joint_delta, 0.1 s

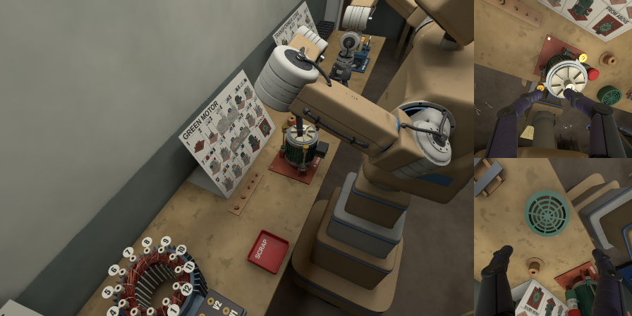R joints 114 42 -121 138 -61 -3 39, 281 -237 132, 5 12 -99, -80 60 4, 126, tips 0 -75 146, 0 74 147. L joints 121 17 -104 114 -64 27 -54, 315 97 236, -7 -14 -99, 43 -90 9, 33, tips 0 25 146, 0 -25 147. Torso joints 542. Base. Camera 124 745 862, 38 -54 -76, -87 -48 -9

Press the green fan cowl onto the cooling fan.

R459487473479485467528499t500500500i500499500 L487571504527502501551501t500500500i500500500 B500500500
